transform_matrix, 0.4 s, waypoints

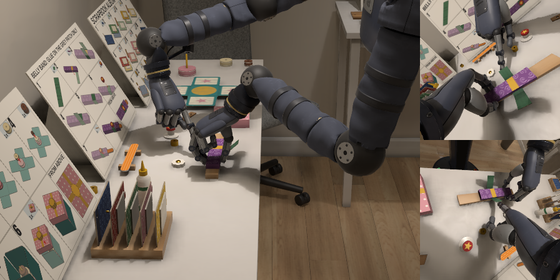R 577 -138 46, 19 -22 -96, -61 74 -29, 0, tips 33 78 95, 27 145 95, 5 40 64, -10 37 59, -22 38 54. L 462 -4 30, 0 -2 -100, -100 2 0, 27, tips 15 -24 124, 23 -66 125, 6 -66 125, -10 -43 56, -22 -42 51. Camera 341 1471 740, 8 -91 -41, -100 -7 -3
right matrix: -0.773 -0.607 0.187 0.577 -0.635 0.739 -0.225 -0.138 -0.001 -0.292 -0.956 0.046; gripper: 0.000; thumb: 0.033 0.078 0.095; index: 0.027 0.145 0.095; middle: 0.005 0.040 0.064; ring: -0.010 0.037 0.059; little: -0.022 0.038 0.054
left matrix: -0.022 -1.000 0.000 0.462 -1.000 0.022 -0.021 -0.004 0.021 0.000 -1.000 0.030; gripper: 0.027; thumb: 0.015 -0.024 0.124; index: 0.023 -0.066 0.125; middle: 0.006 -0.066 0.125; ring: -0.010 -0.043 0.056; little: -0.022 -0.042 0.051

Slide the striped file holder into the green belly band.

right matrix: -0.821 -0.545 0.170 0.561 -0.571 0.785 -0.240 -0.143 -0.002 -0.294 -0.956 0.048; index: 0.026 0.143 0.097; middle: 0.005 0.041 0.064
left matrix: -0.022 -1.000 -0.001 0.461 -1.000 0.022 -0.020 -0.004 0.020 0.000 -1.000 0.030; gripper: 0.013; thumb: 0.017 -0.039 0.120; index: 0.023 -0.061 0.124; middle: 0.006 -0.059 0.122
